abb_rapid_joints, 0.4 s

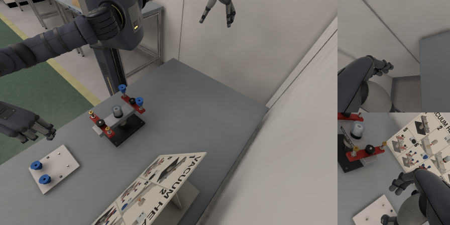R joints 106 145 -76 89 107 -91 -53, 53 -677 157, 1 0 -100, 100 -1 1, 47, tips 15 15 124, 24 78 125, 6 78 125, -10 40 66, -21 39 59. L joints 111 4 -79 85 -107 98 -102, 523 -84 313, 0 0 -100, -100 0 0, 96, tips 15 12 123, 21 -106 124, 4 -106 125, -13 -107 122, -28 -104 102. Torso joints 623. Base. Camera 487 -830 587, -12 61 -78, 97 23 3
T_ROB_R: MoveAbsJ [105.6,144.7,-76.0,88.9,107.5,-91.2,-52.9], vmax, fine, tool0;
T_ROB_R: g_MoveTo 47.3;
T_ROB_R: Set_thumb [15.3,15.4,124.1];
T_ROB_R: Set_index [23.7,77.8,125.3];
T_ROB_R: Set_middle [6.3,77.8,124.9];
T_ROB_R: Set_ring [-10.3,40.3,65.9];
T_ROB_R: Set_little [-21.3,39.3,59.2];
T_ROB_L: MoveAbsJ [111.3,4.0,-78.7,84.8,-106.7,98.4,-101.9], vmax, fine, tool0;
T_ROB_L: g_MoveTo 96.0;
T_ROB_L: Set_thumb [15.1,12.0,123.1];
T_ROB_L: Set_index [21.1,-105.7,124.2];
T_ROB_L: Set_middle [4.0,-106.2,125.3];
T_ROB_L: Set_ring [-12.6,-106.9,121.5];
T_ROB_L: Set_little [-28.1,-104.4,102.2];
Set_torso [622.7];
Set_base [0.0,0.0,0.0];

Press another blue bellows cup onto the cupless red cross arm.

T_ROB_R: MoveAbsJ [107.2,141.8,-79.5,74.8,104.4,-89.6,-61.7], vmax, fine, tool0;
T_ROB_R: g_MoveTo 47.6;
T_ROB_R: Set_thumb [15.4,15.0,124.1];
T_ROB_R: Set_middle [6.3,77.7,125.0];
T_ROB_R: Set_ring [-10.4,40.3,65.2];
T_ROB_R: Set_little [-20.9,39.4,59.3];
